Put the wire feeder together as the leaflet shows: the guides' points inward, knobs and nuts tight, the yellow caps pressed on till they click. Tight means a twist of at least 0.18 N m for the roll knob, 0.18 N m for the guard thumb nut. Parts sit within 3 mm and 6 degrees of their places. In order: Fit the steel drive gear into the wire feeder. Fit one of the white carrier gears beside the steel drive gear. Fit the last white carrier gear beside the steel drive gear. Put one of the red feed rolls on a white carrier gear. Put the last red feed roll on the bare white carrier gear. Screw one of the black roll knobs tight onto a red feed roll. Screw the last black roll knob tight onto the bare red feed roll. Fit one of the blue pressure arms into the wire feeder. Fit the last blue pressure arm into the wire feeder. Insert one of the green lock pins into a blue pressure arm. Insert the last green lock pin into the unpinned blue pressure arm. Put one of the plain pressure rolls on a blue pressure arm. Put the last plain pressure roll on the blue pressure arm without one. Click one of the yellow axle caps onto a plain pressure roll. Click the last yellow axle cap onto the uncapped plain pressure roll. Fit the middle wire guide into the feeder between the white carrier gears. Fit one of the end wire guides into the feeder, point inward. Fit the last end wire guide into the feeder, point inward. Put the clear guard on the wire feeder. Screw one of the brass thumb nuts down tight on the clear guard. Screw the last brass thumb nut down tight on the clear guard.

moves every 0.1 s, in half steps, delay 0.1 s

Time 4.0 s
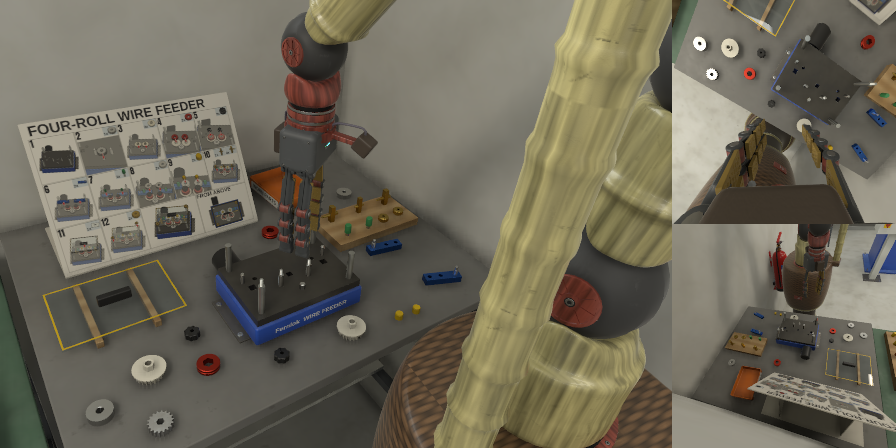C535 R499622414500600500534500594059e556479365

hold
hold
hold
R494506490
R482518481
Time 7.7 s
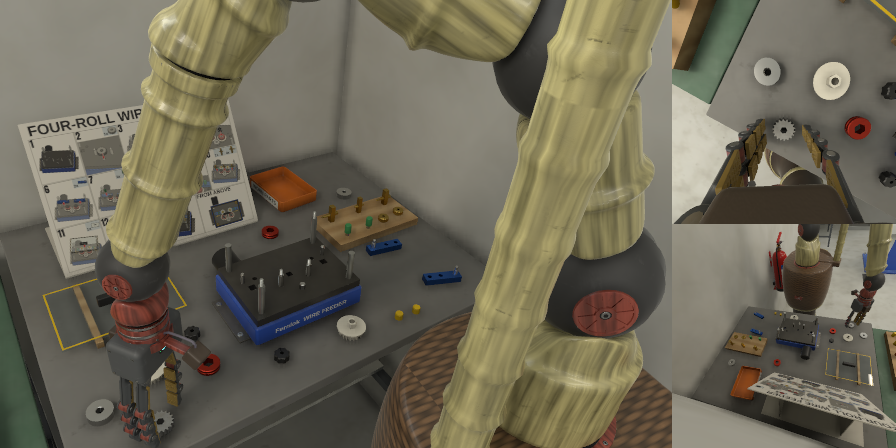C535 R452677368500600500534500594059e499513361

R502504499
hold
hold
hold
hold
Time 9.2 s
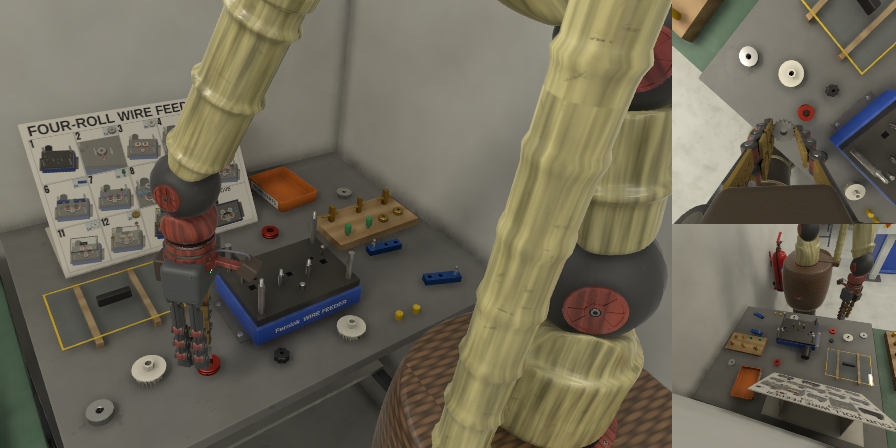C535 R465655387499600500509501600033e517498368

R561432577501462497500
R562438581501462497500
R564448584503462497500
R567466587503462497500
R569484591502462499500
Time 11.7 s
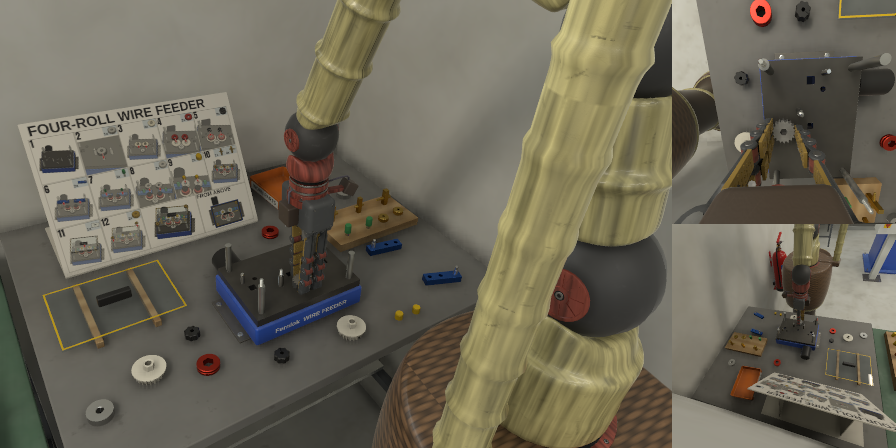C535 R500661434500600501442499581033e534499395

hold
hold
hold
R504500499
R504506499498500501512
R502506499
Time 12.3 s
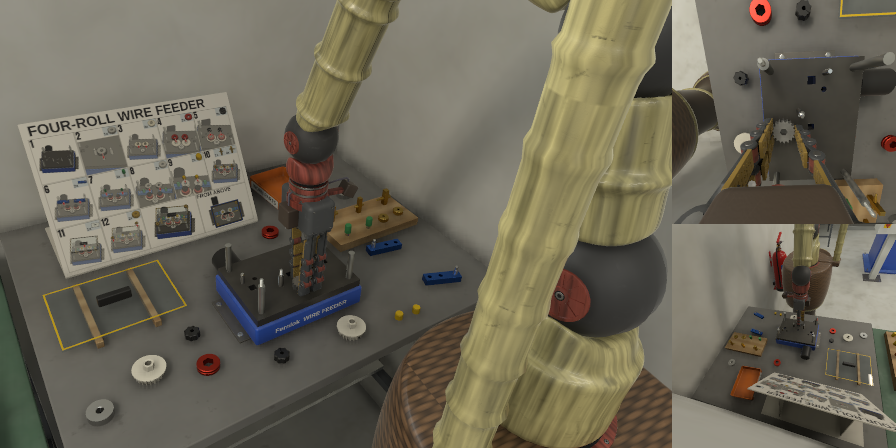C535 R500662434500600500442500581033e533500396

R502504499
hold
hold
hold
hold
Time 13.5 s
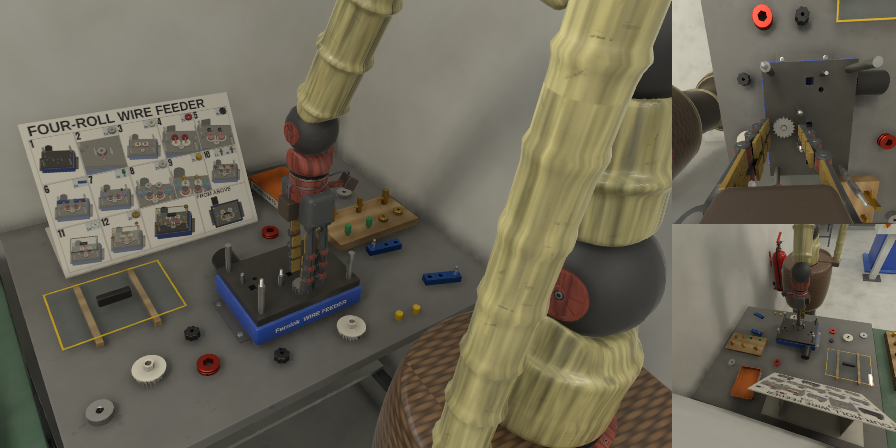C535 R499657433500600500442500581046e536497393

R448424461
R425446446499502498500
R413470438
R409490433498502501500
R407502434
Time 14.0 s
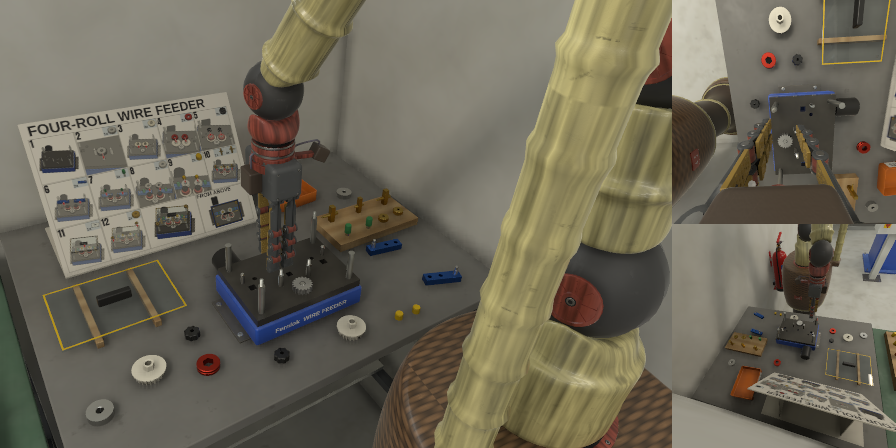C535 R484641422501600501443500582040e536490380

R411522434498502501500
R415538437
R420554439499502503500
R423562442
R426564445497502503500
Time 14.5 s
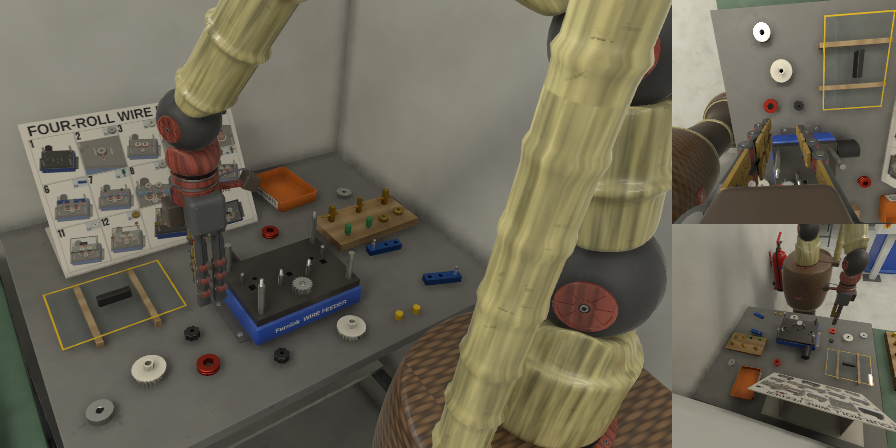C535 R459648406501600501444500583040e519497376

R428562449
R439556455499502503500
R454550465
R474540478
R489528489
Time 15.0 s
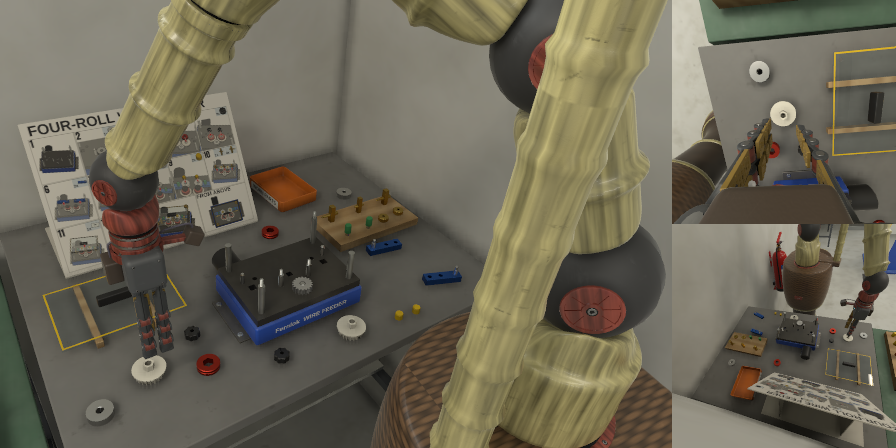C535 R442664394501600500446500584040e502510374

R499514496
hold
hold
hold
R502508499
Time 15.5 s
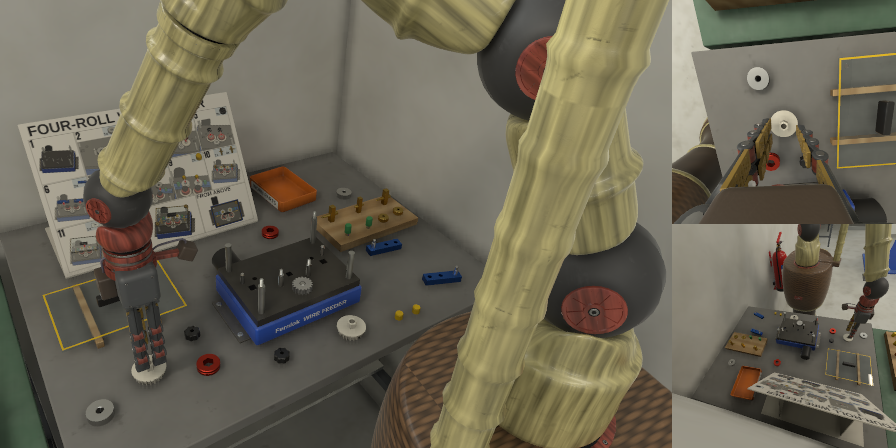C535 R440669392500600500445500584040e499513374

R504518499500498500500
R504524499
R502522499500498500468
R504518499
R504512499
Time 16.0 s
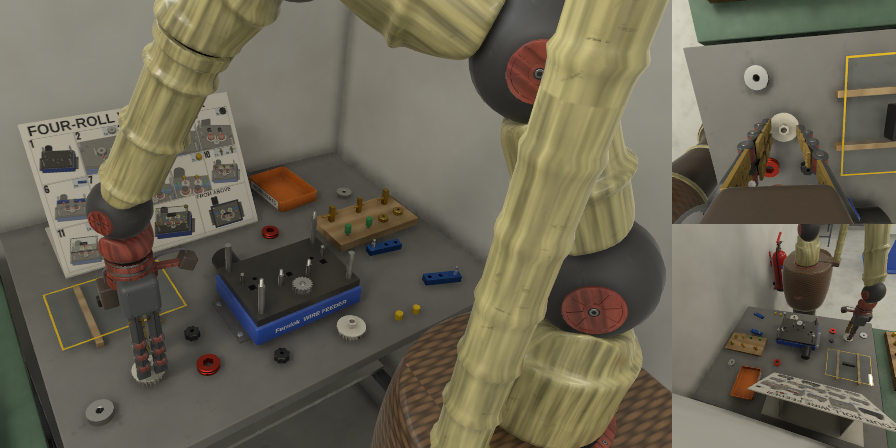C535 R440674392500600500444500583040e497517374

hold
R502498499
hold
hold
hold
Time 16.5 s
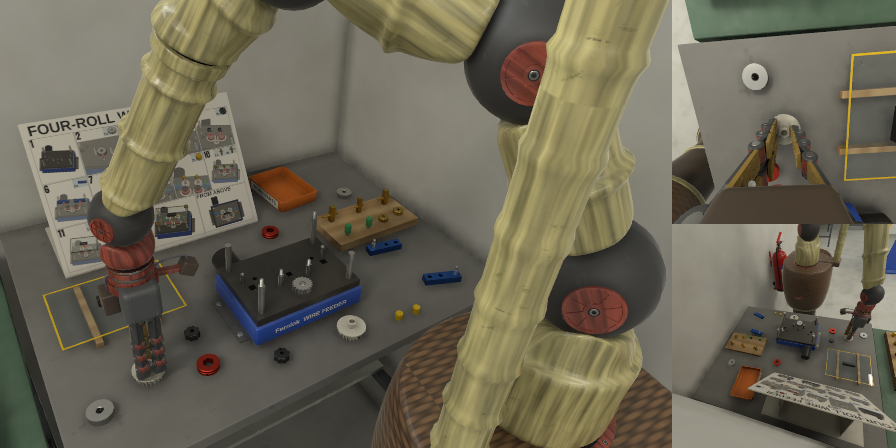C535 R440676392500600500444500583016e496518375

hold
R503480501
R506462504501502502500
R518444512501504502500
R535434523500508500500
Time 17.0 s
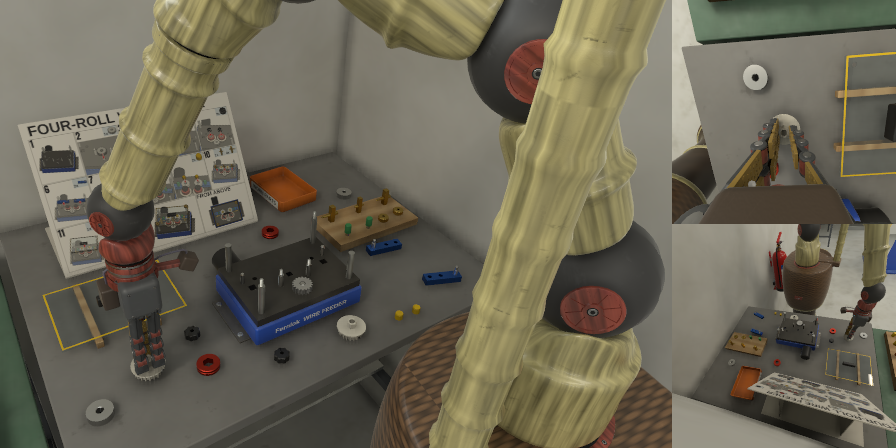C535 R440672393499600500445500583015e498515374

R550428538499514498500
R561428551499518498500
R567428555499522498500
R569428554501522497500
R567428555501522497500
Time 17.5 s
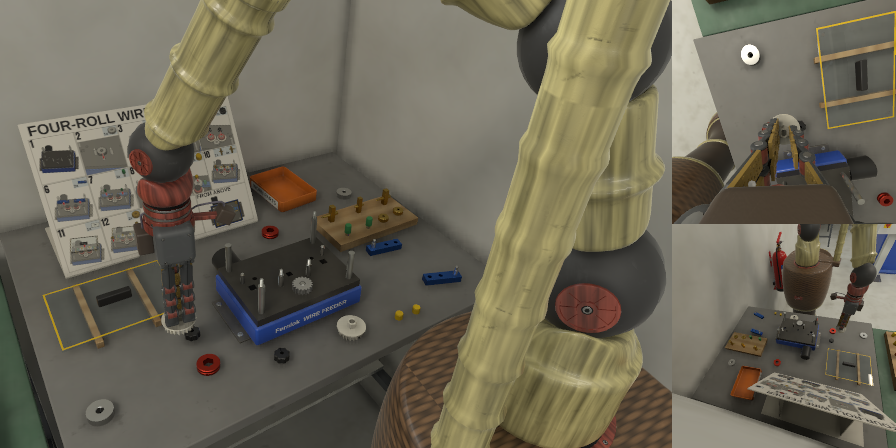C535 R453654403499600500457500590015e514501377

R567430555501522497500
R571436560501522497500
R576448562499522498500
R582472566499522498500
R583498568501522497500
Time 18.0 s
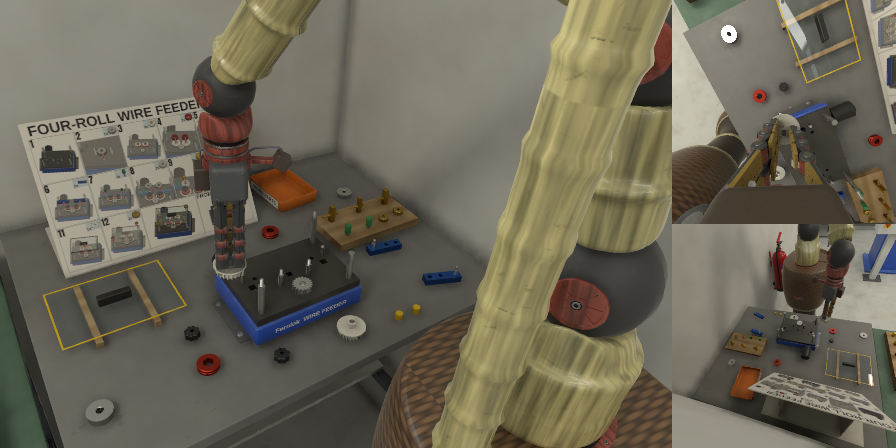C535 R472638419499600500476500597015e532491379

R573522564501518497500
R559540552502512499500
R540546531502508499500
R521542515
R510530504
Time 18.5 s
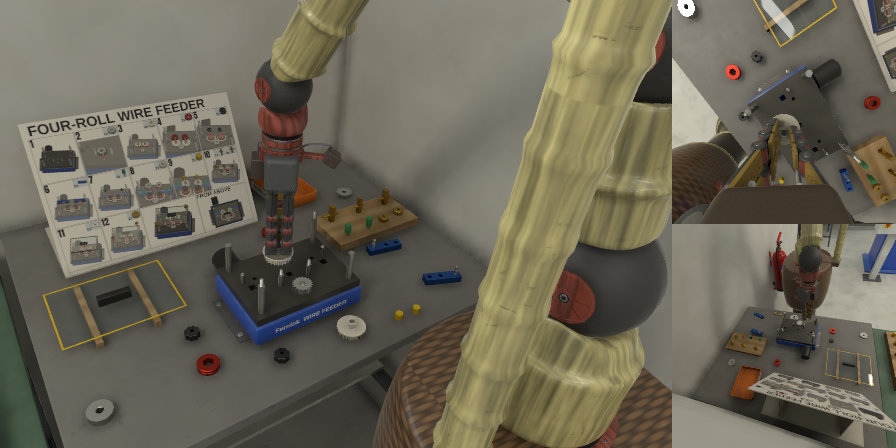C535 R489644434499600499490501600015e536493387

R506518500
R502506499
R502500499
hold
hold
R502500499
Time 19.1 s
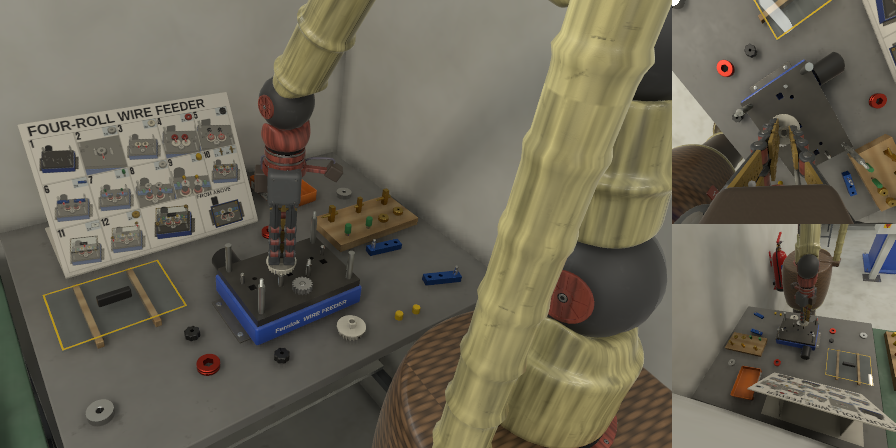C535 R489649435500600500490500600015e534495390

R503504501
R504506500
R504506499
R502506499
R502506499
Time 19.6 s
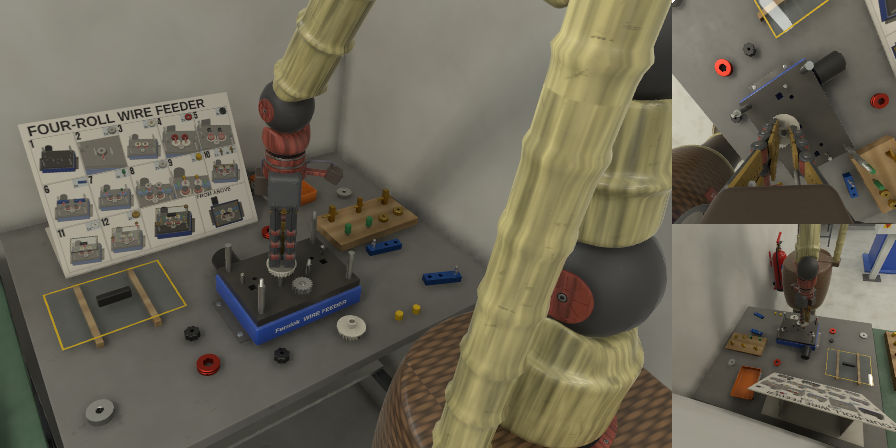C535 R490651435500600500490500600015e533496391

R502506499
R504506499
R504504499
R504504499
R502506499
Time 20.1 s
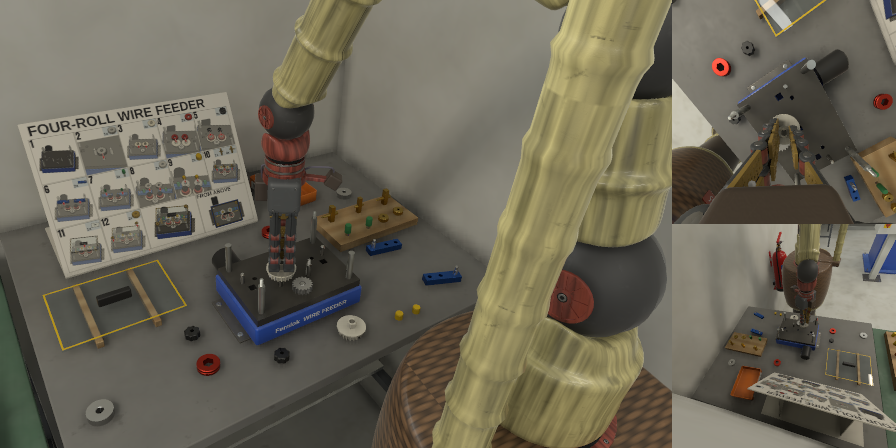C535 R490654435500600500490500600015e532497392

R502506499
R502504499
hold
hold
hold
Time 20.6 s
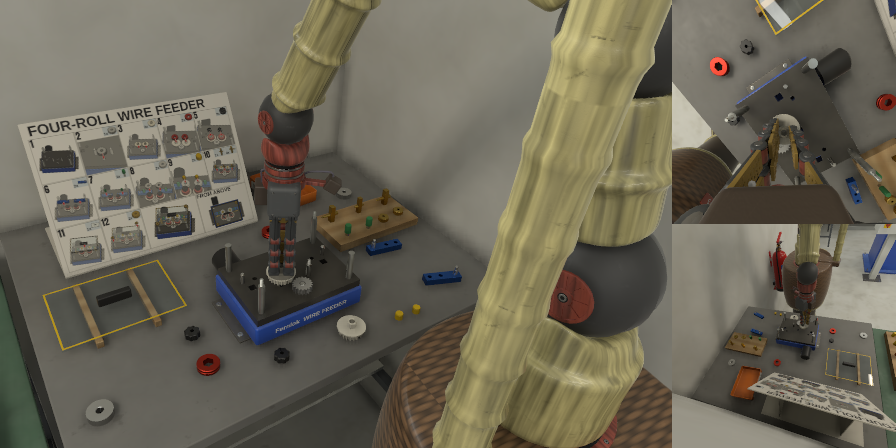C535 R489656435500600500490500600015e531499393

R504504499
R504514499
R502518499
R503516501500500500512
R502510499
R502504499
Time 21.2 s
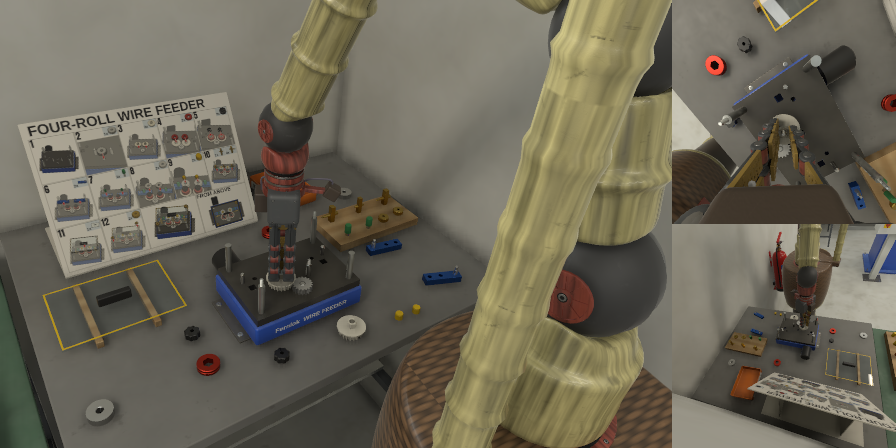C535 R490659435500600500490500600015e530501395

R502500499
hold
hold
hold
hold
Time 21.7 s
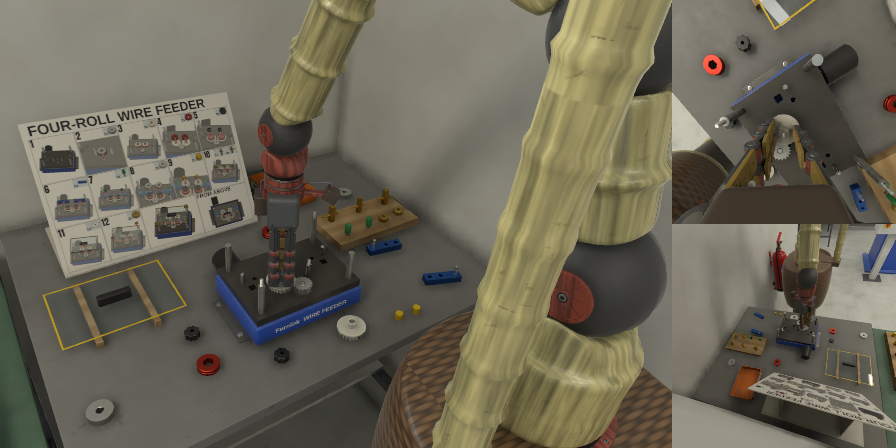C535 R489661435500600500490500600027e529502395

hold
R504480499
R506462498500500500513
R516450496
R530450490500498500500
R557466481500494500500
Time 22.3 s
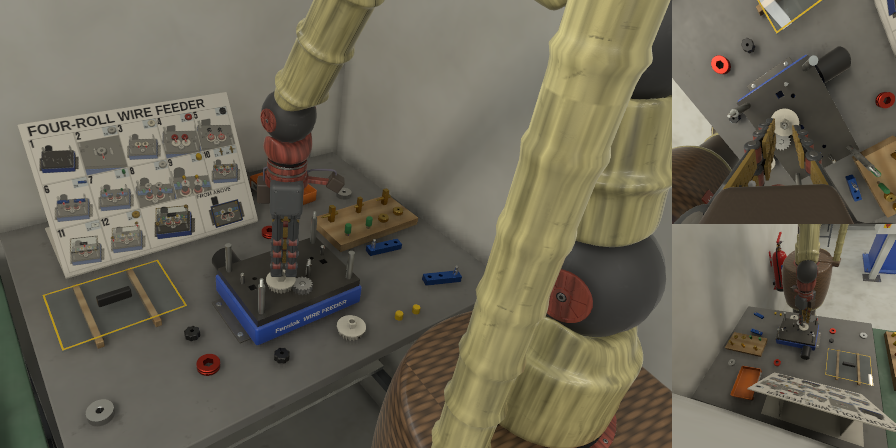C535 R491653434500600500490500600027e533497392

R579486473500490500500
R583502471500488500500
R577512476500488500500
R578532475499488498500
R580548474499488498500
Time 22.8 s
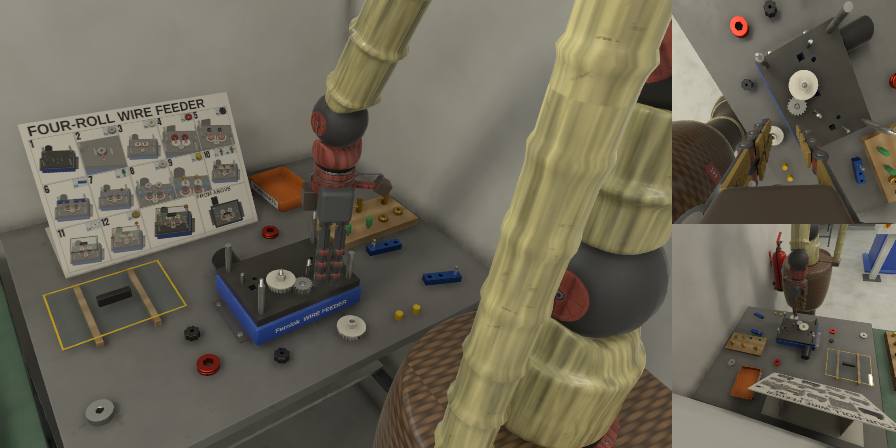C535 R511652428499600500481500598040e544492387

R566560478499488498500e495524536
R545562484502490499500e485532543
R522552491502494499500e479532539
R509534496
R504514499
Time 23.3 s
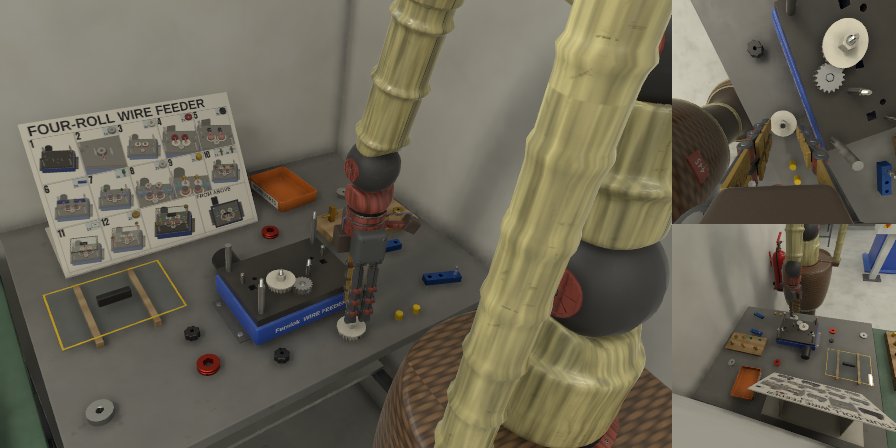C535 R523668424500600500472500596040e543498395

hold
hold
hold
R502508499
R504518499500498500500
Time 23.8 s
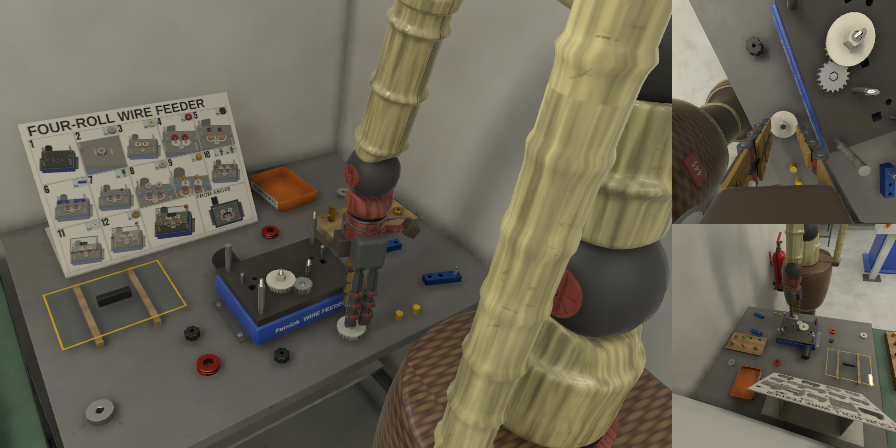C535 R523669423500600500472499596040e542500397

R504522499
R504520499500500500468
R503516497
R502512499
R502506499
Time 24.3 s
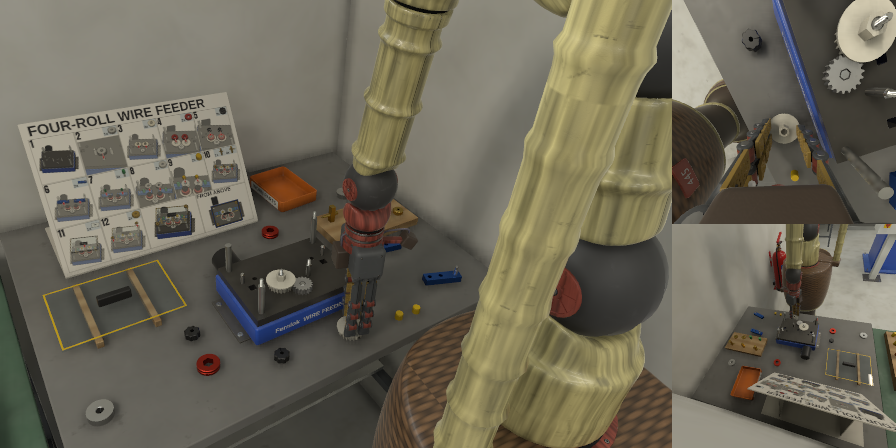C535 R523675423500600500472500596040e539504400

hold
hold
hold
hold
hold
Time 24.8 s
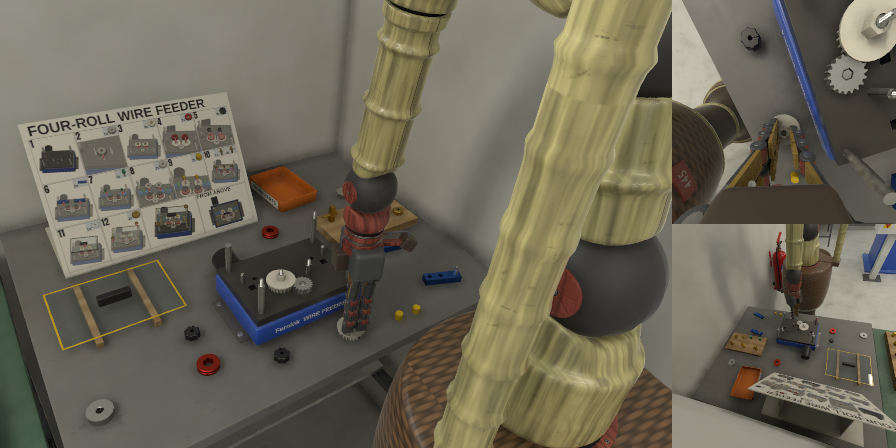C535 R523676423500600500472500596016e539505401

R502480499
R502458499
R502434499500502500500
R500416500500506500500
R490400513500510500500
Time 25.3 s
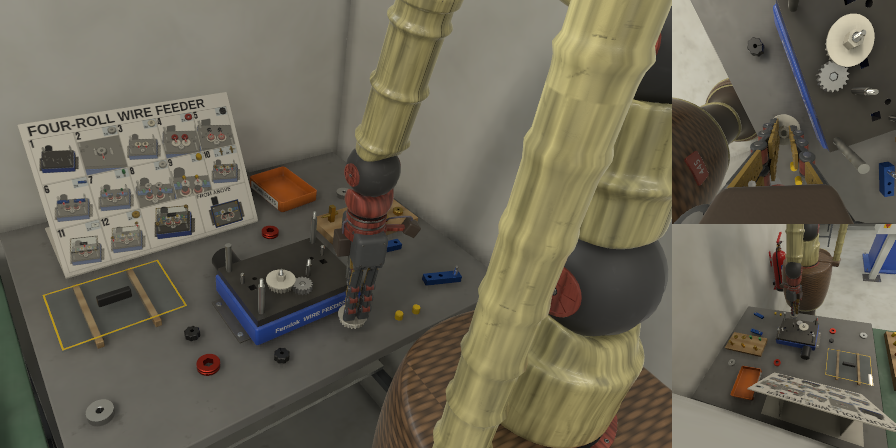C535 R523666423500600501473499596015e542499396

R477396524498514501500
R466404533497514499500
R456422541497512499500
R453450545498510501500
R454476546500508500500
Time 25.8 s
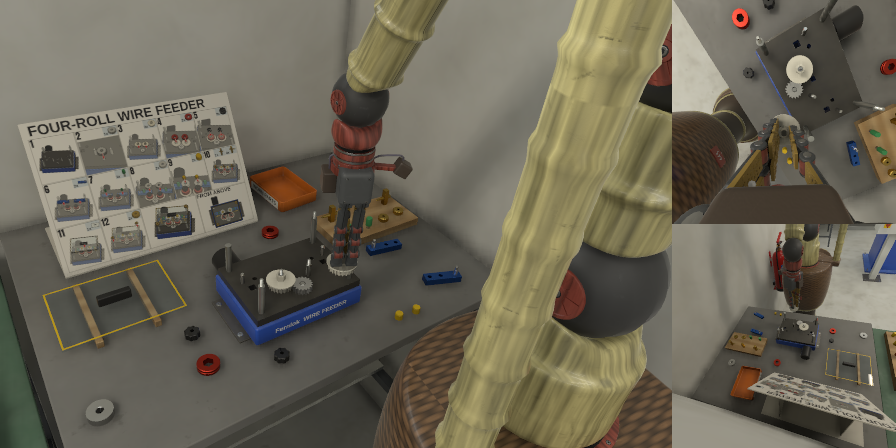C535 R515642431500600500484500599015e550487383

R451500550500508500500
R447512551501508502500
R461526537501506502500
R480532519
R495528504
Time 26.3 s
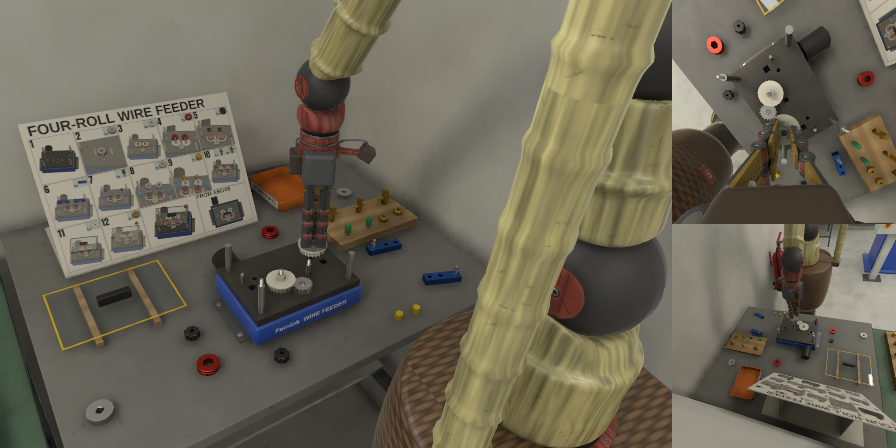C535 R502646443501600499490501600015e542492392

R502516499
R504506499
hold
hold
hold
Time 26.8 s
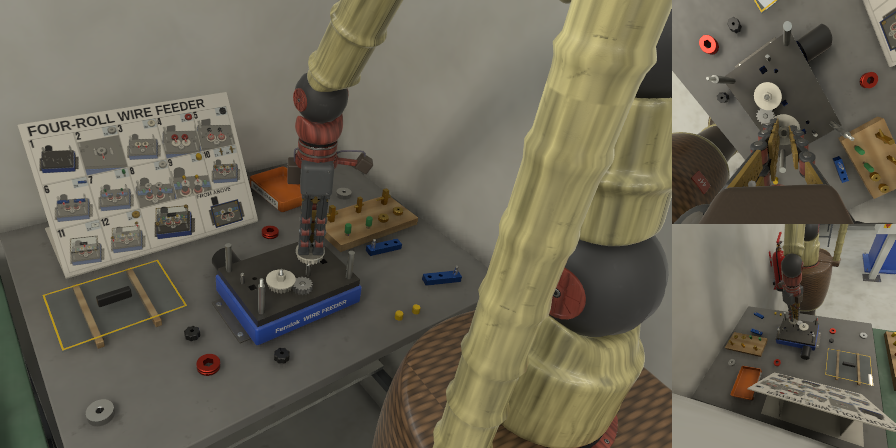C535 R502649443500600500490500600015e540494394

R502500499
R502504499
R502506499
R502506499
R502506499
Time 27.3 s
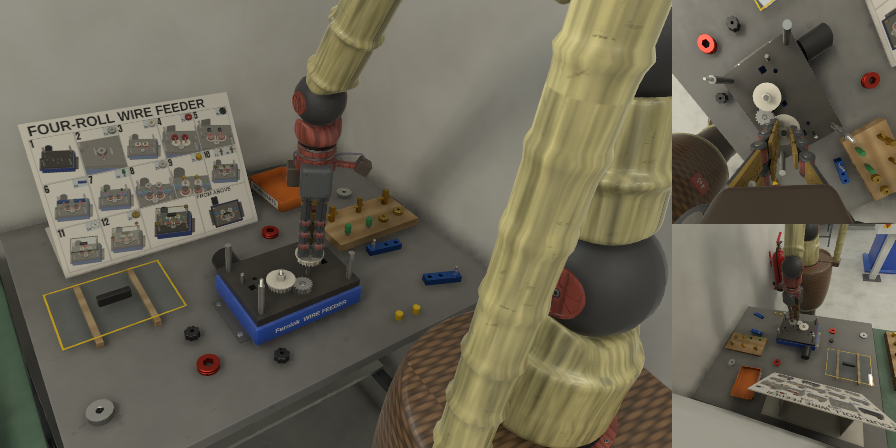C535 R502651443500600500490500600015e539495395

R504506499
R504506499
R504506499
R502506499
R502506499
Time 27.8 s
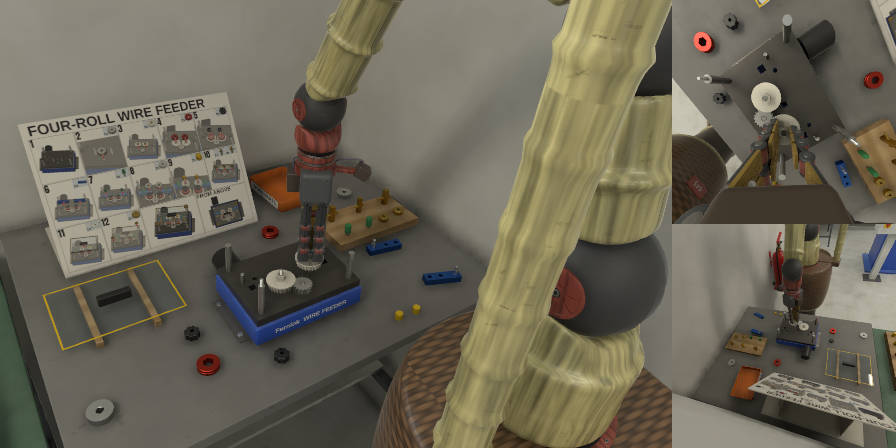C535 R502654443500600500490500600015e538496397

R502506499
R502504499
hold
R502498499
hold
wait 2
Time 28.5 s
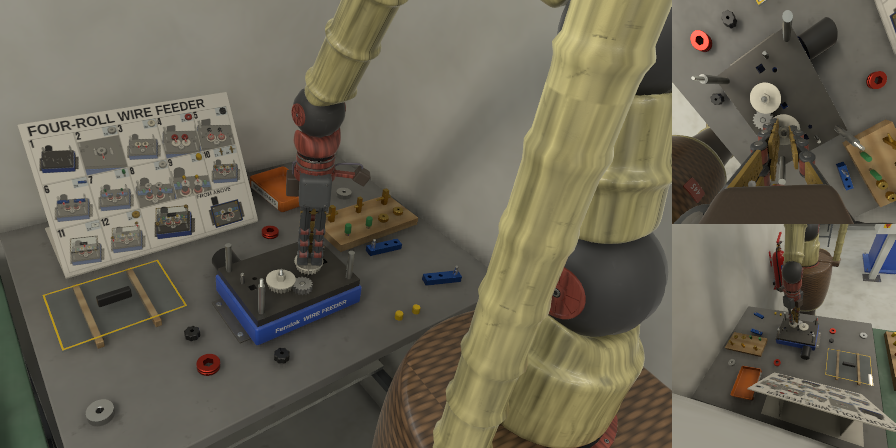C535 R502656443500600500490500600015e537498398

R503506501
R503514501
R502518499
R502516499500500500512
R502512499
R502506499
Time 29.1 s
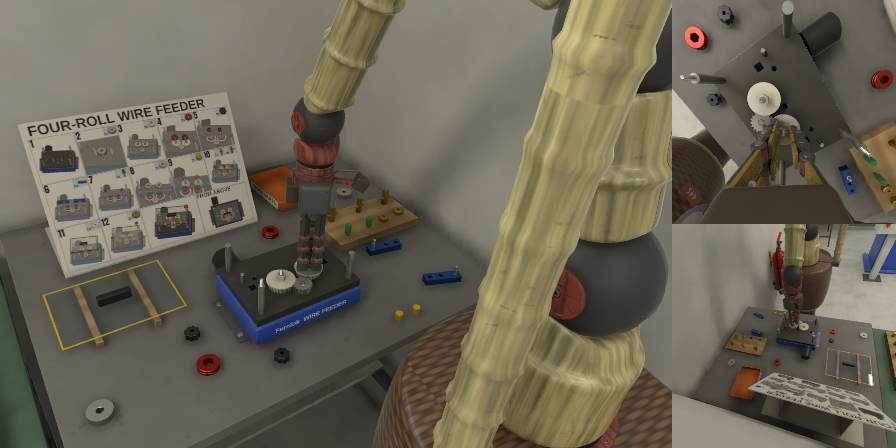C535 R502660443500600500490500600015e535500400

hold
hold
hold
hold
hold
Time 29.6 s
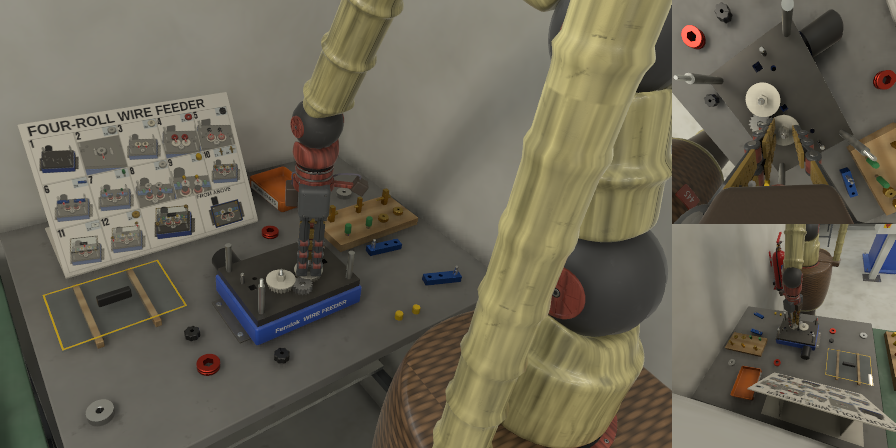C535 R501661443500600500490500600027e535501401

hold
hold
R504482499
R502464499500500500535
R496446491
R487436479
